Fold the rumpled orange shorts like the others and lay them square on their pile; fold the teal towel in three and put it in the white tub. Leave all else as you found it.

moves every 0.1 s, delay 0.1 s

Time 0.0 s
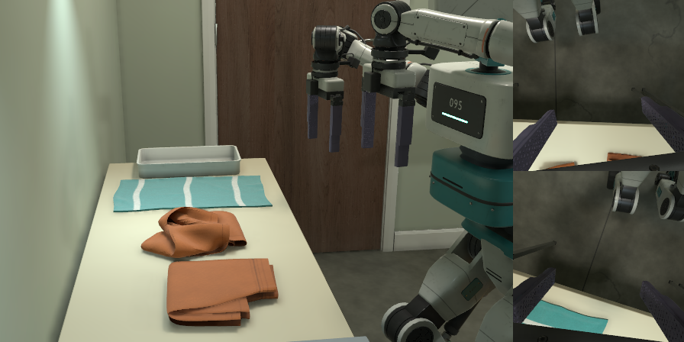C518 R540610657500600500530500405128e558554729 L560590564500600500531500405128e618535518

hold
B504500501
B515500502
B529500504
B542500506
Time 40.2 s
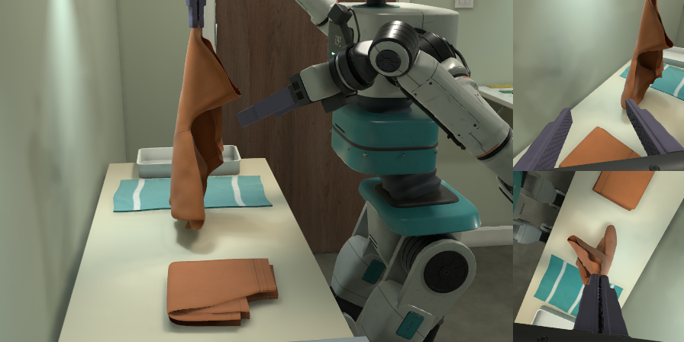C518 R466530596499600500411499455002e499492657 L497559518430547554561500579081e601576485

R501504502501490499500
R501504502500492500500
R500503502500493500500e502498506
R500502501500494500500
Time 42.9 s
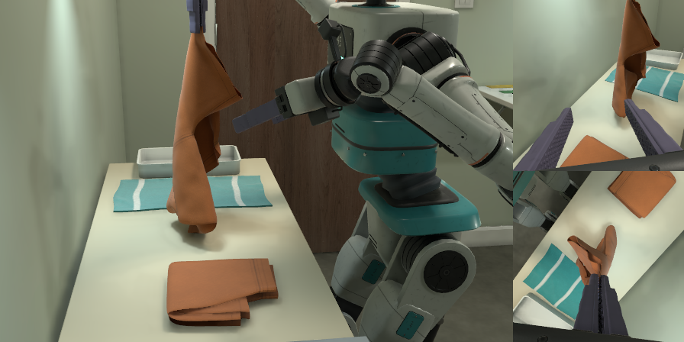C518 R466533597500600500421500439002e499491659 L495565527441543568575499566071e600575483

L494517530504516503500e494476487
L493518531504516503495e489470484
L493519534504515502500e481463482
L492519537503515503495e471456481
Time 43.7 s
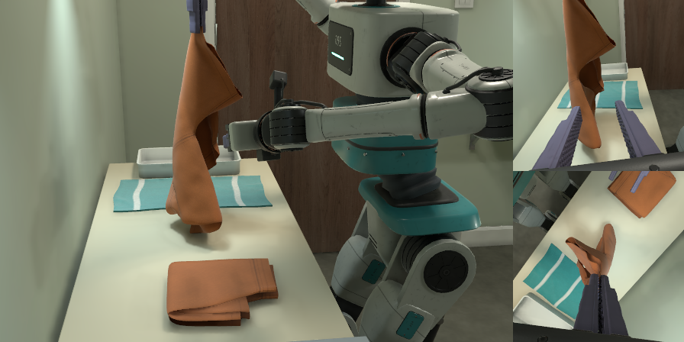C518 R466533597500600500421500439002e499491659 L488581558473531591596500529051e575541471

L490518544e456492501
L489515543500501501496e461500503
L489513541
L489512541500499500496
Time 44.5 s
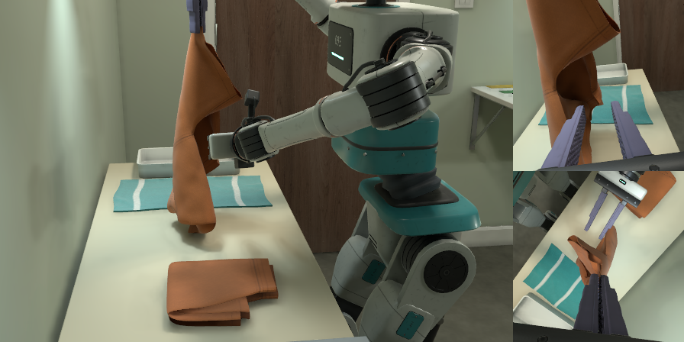C518 R466533597500600500421500439002e499491659 L480594592475531592596500526039e542543478

L497501509
L499499503
hold
hold
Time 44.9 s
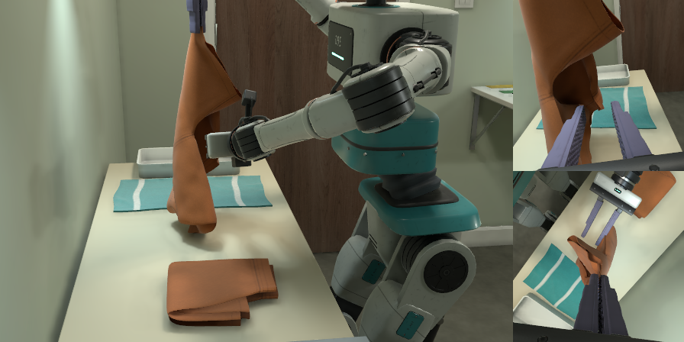C518 R466533597500600500421500439002e499491659 L479594594474531592596500527039e539544479

L499501503
L498503508
L496504513
L495505516
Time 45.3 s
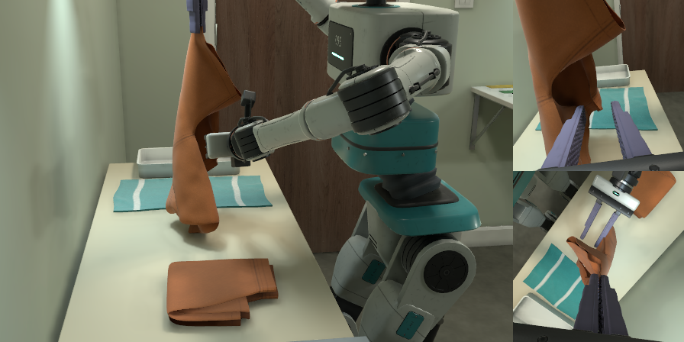C518 R466533597500600500421500439002e499491659 L478595598474531592596500527039e536545480

L494506519
L494506520
L495507519
L495505517
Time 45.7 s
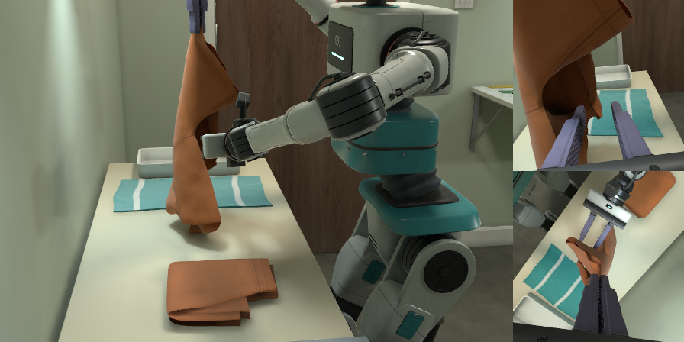C518 R466533597500600500421500439002e499491659 L475598607475531592596500527039e529549485

L496504514
L497503510
hold
hold
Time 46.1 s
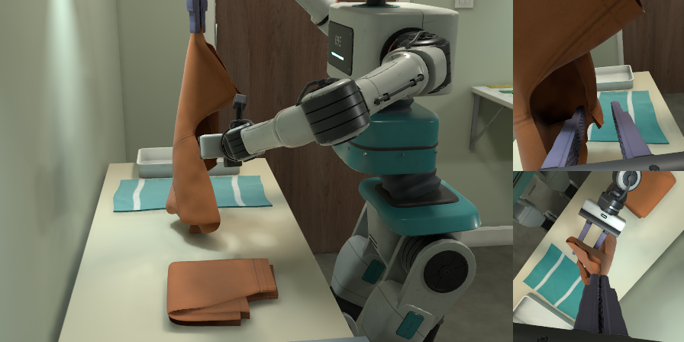C518 R466533597500600500421500439002e499491659 L474599611475531592596500527039e525551488

L500500500
hold
L500500500500500500486
hold
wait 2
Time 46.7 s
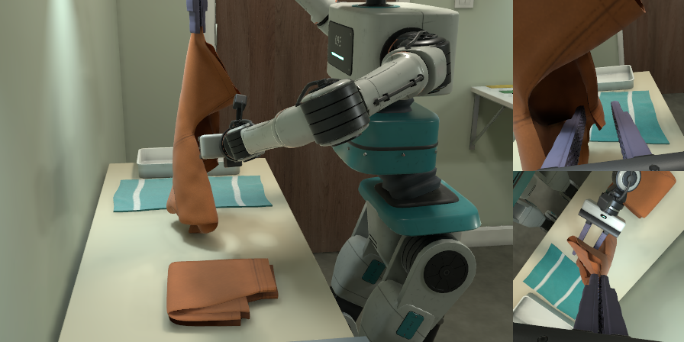C518 R466533597500600500421500439002e499491659 L474599611474531592596500527037e526551488

hold
hold
L500500500500500500488
hold
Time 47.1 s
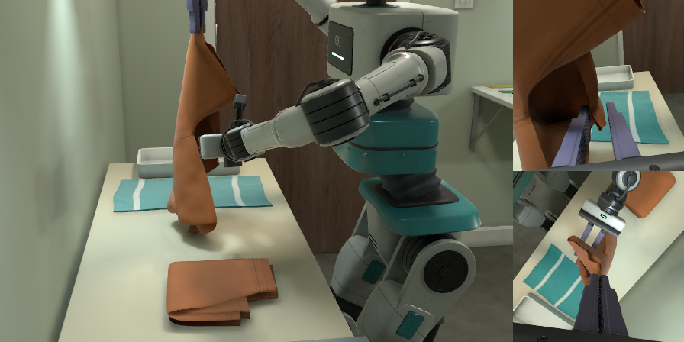C518 R466533597500600500421500439002e499491659 L474599611474531592596500527013e526551488

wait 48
L500500500500500500493
L500500500500500500493
L500500500500500500493
hold
hold
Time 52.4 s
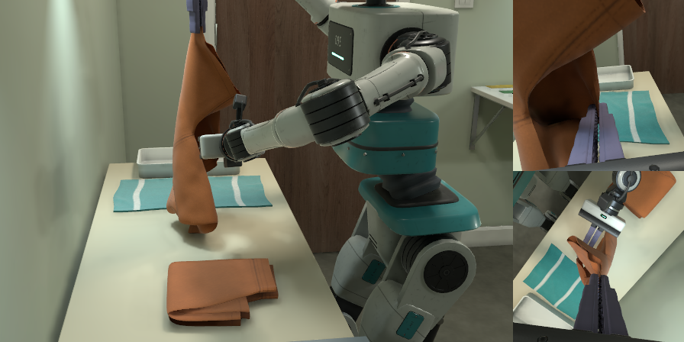C518 R466533597500600500421500439002e499491659 L474599611474531592596500527004e526551488

hold
hold
hold
hold
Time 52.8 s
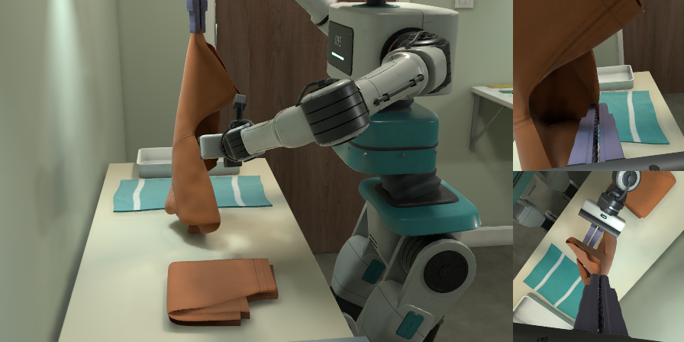C518 R466533597500600500421500439002e499491659 L474599611474531592596500527004e526551488

hold
hold
hold
hold
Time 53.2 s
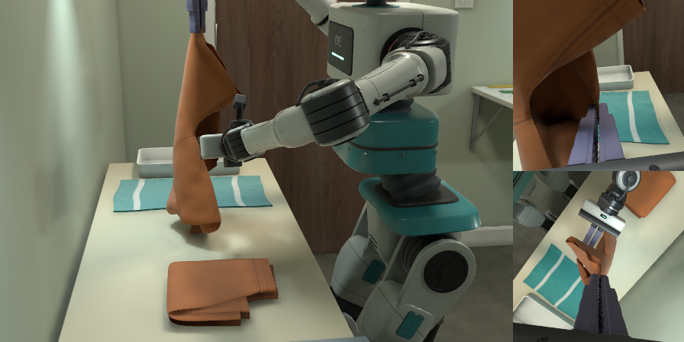C518 R466533597500600500421500439002e499491659 L474599611474531592596500527004e526551488

hold
hold
hold
hold
hold
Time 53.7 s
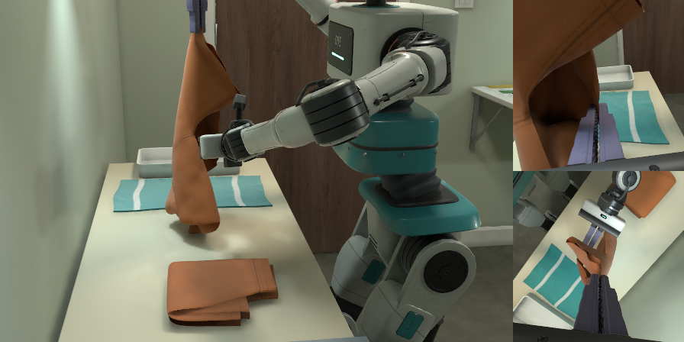C518 R466533597500600500421500439002e499491659 L474599611474531592596500527004e526551488

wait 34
R500499500500503500500
R500499500500506500500 L500499500
R500498500500508500500 L500498500
R501497500500511501500 L500498499
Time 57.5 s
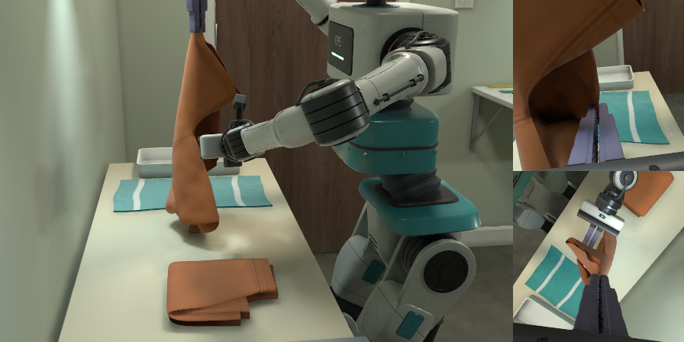C518 R466532597500600500416500446002e499491659 L474599611474531592596500527004e526551488

R501497501500513501500 L500498499
R500497501500514500500 L501498499
R500497501500515500500 L501498499
R500497501500516500500 L500498499
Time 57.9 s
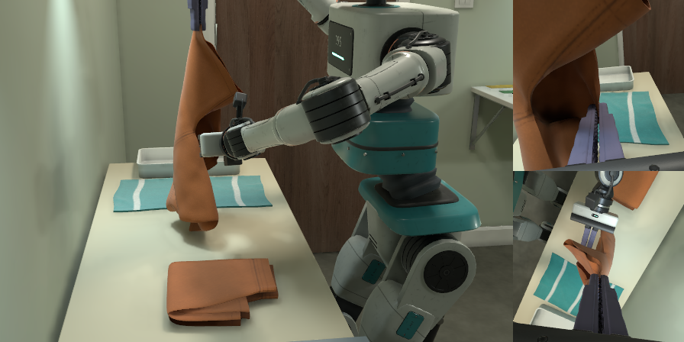C518 R466531597500600500407500462002e501490659 L474598610474531592596500527004e526550487

R501497501500515500500 L500497499
R501497502500515500500 L500497498
R500498502500515500500 L501498498
R500498501500515500500 L501498498
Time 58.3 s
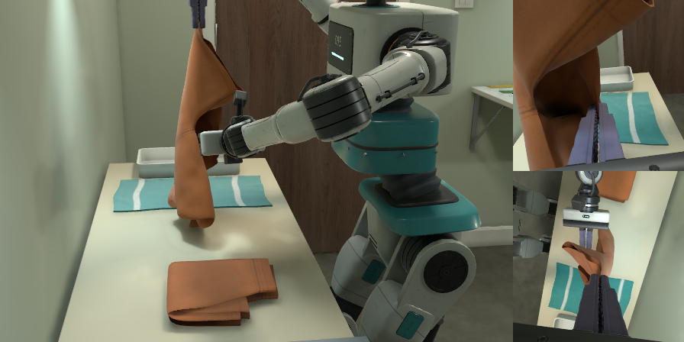C518 R467530598500600500401500485002e501489659 L474597610474531592596500527004e526549487

R500497501500515500500e505495499 L501498498
R501497501500515500500 L501498498
R501498502500516500500 L501498497
R500498502500516500500 L501498497
